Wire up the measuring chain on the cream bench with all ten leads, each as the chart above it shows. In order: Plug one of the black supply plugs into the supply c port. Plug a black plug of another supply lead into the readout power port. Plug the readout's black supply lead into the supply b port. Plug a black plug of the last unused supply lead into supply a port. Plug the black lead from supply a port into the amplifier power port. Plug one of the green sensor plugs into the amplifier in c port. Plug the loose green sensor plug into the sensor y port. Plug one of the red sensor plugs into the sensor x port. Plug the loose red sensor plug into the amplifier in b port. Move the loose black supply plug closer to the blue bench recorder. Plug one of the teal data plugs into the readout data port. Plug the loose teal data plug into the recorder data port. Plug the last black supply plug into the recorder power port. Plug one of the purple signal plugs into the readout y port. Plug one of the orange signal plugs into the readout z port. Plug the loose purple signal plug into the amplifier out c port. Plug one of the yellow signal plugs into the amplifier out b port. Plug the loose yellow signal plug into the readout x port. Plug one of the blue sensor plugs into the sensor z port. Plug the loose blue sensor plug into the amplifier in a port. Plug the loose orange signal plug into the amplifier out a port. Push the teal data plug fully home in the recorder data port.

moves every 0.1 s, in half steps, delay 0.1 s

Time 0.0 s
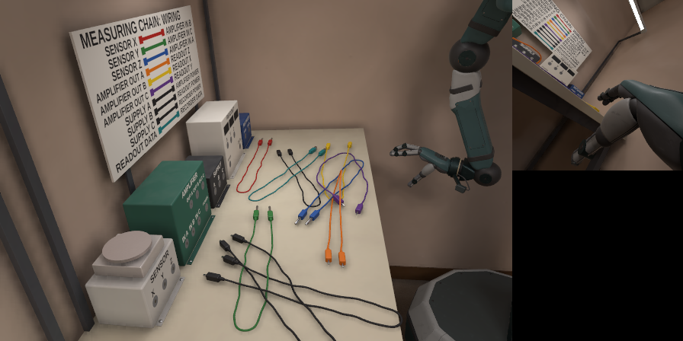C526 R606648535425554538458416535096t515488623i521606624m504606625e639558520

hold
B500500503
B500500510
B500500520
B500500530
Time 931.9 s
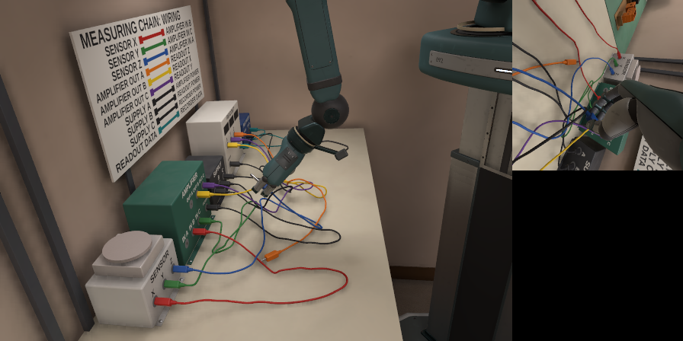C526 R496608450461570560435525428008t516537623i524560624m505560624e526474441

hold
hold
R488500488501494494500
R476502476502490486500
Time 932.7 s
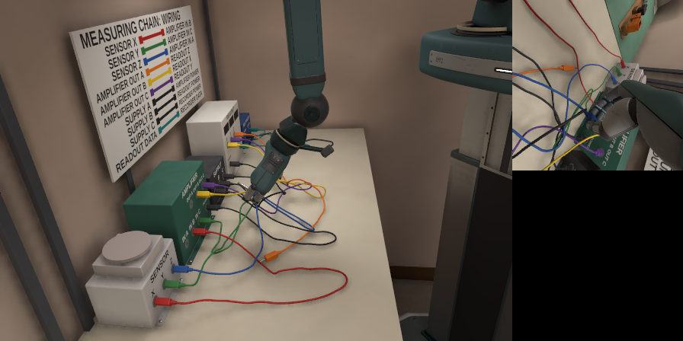C526 R487609442465574558450537422008t515537623i523560625m506560625e527470434

R447504443505478474500
R449506443506480472500
R453510450505482474500
R457518460505486476500
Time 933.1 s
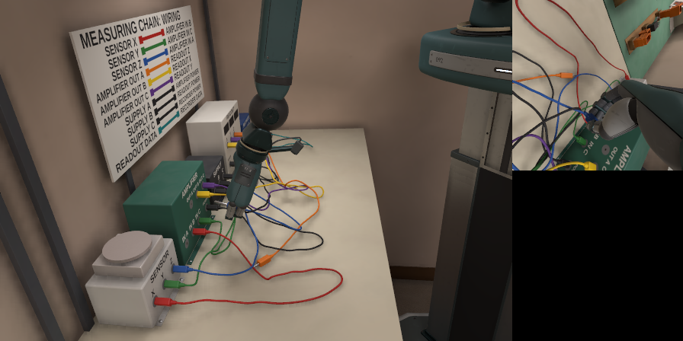C526 R476611430471577557472549418008t515536623i523559624m508560625e526472427

R463530476505490476500
R466540487503494479500
R473544496503496484500
R480546500501498487500
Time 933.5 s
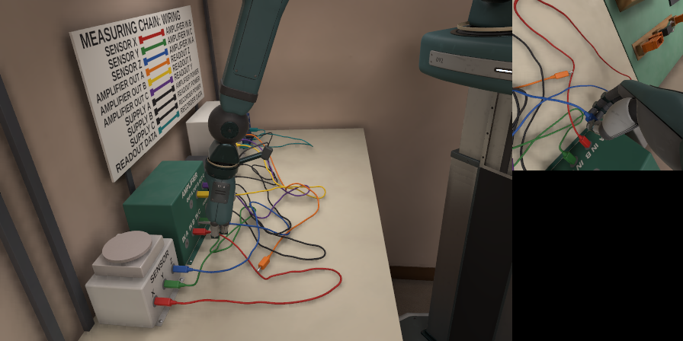C526 R468618426481579558486556418008t515537623i523559624m508560625e523485425

R486542502502500492500
R488538501
R493530501t504531485i498488495m497485493
R496522500500500500500t503528487i498489496m497487494
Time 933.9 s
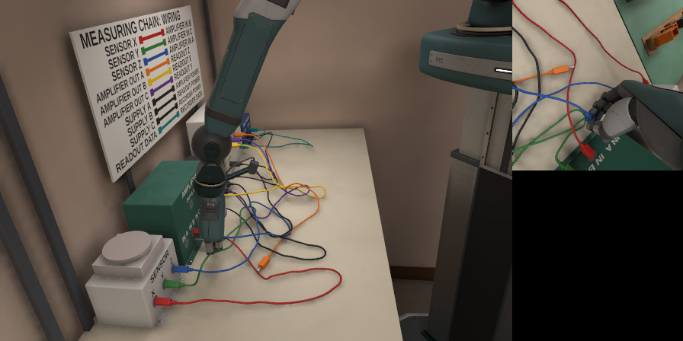C526 R465627426485580558490557419008t515536623i523559624m508560625e521495425

R497512501t503524490i499491497m498489495
hold
Rt503525489i498489496m500487494
hold
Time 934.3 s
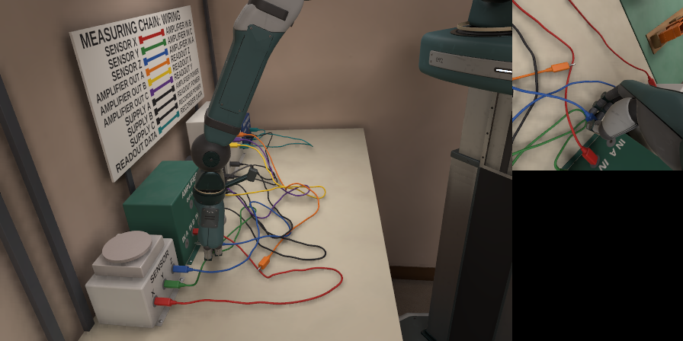C526 R465629427485580558490557419008t516536624i524560625m506560625e521497426

R498500499
R494498499499500502500
R487498499498502504500
R486496498498504504500
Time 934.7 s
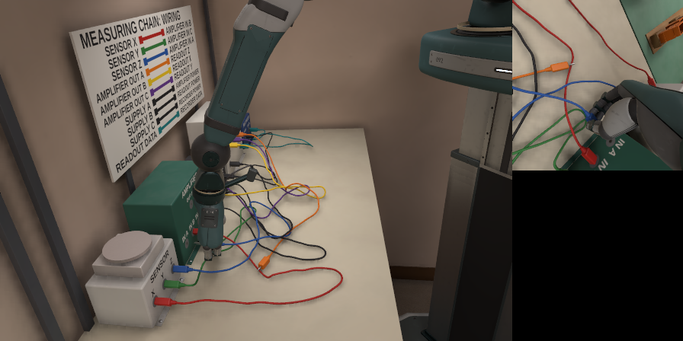C526 R464629426484580558489557419008t516536624i523560625m507560625e521497426

R486498498
R487498500
R490500502499500502500
R493500501
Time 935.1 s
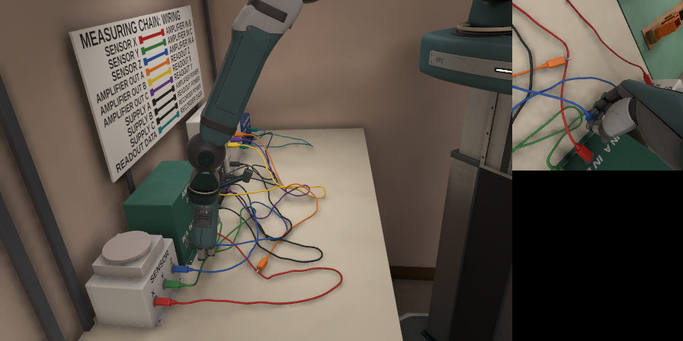C526 R461628426484580558487557419008t516536624i523560625m507560625e521498426

R493500501500500500500
R490500502
R488500503
R490498502t503527488i499488496m499486494
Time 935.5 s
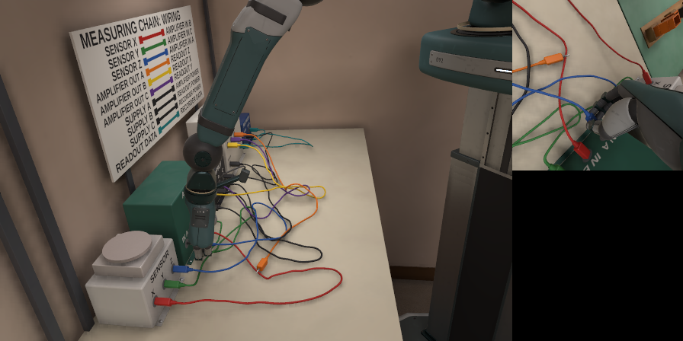C526 R459629426484580558487557419008t516536624i523560625m507560625e521500426

Rt503530486i499486495m498484493
Rt504534483i498484493m498483491
R498500499t504532484i497485494m499483491
Rt504533483i497484494m500482491
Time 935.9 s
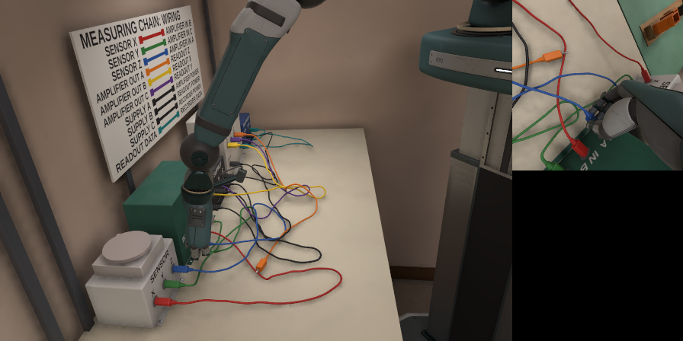C526 R458628427484580558487557419008t516537624i524559625m506560625e521500426

Rt504535482i497484493
Rt503529486i498487495m496485493
Rt502526489i498489496m496487494
R497500501
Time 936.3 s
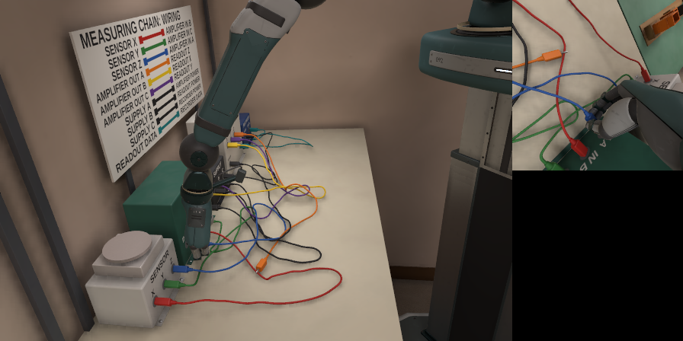C526 R458629427484580558487557419008t516536624i524559625m507560625e521500426

R484498506
R472496507500502500500t503528488
R475496506t503531485i497486494m498484492
Rt503534483i497484494m497482491
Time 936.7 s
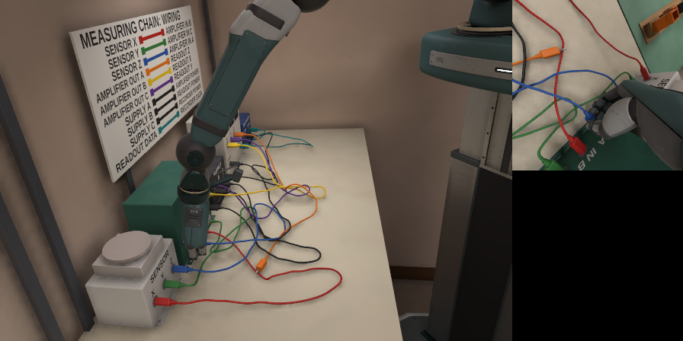C526 R456629427485580558487557419008t517537624i524560625m508560625e520503427

Rt503535482i497483493
hold
Rm501481490
R487494505
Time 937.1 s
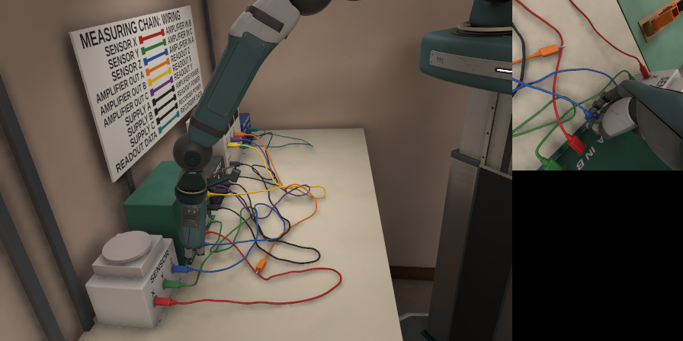C526 R455629427485580558487557419008t517537624i524560625m503560625e520503427

R481494507
hold
R484494506498502504500
Rt501534482i496482492
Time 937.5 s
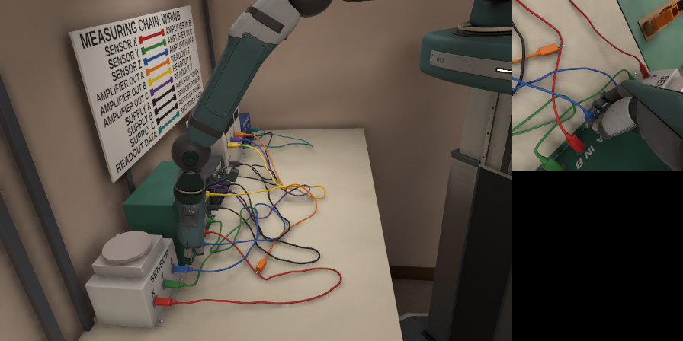C526 R455628427486580559487557419008t518538624i525560625m504560625e520503427

hold
Rt502534482i496483493
R481494507
R479492508
hold
